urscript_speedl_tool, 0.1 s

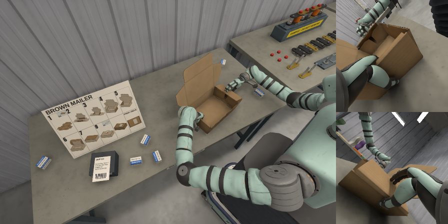R 369 820 707, -62 69 -38, -59 -73 -35, 55, tips 12 5 105, 18 73 105, 4 73 105. L 160 878 514, -2 100 -1, -74 -2 -67, 3, tips 13 -30 104, 17 -46 104, 4 -46 103. Base. Camera 896, -1 83 56, 100 2 0

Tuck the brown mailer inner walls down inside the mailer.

speedl(in_tool([0.015, 0.063, 0.021, 0.35, 0.28, -0.29]), a=5) # right
rq_move(82) # right
set_thumb([0.000, 0.000, 0.000]) # right
set_index([0.000, 0.000, 0.000]) # right
set_middle([0.000, 0.000, 0.000]) # right
speedl(in_tool([0.000, 0.000, 0.000, 0.00, 0.00, 0.00]), a=5) # left
rq_move(255) # left
set_thumb([0.000, 0.000, 0.000]) # left
set_index([0.000, 0.000, 0.000]) # left
set_middle([0.000, 0.000, 0.000]) # left
set_base([0.000, 0.000, 0.00])
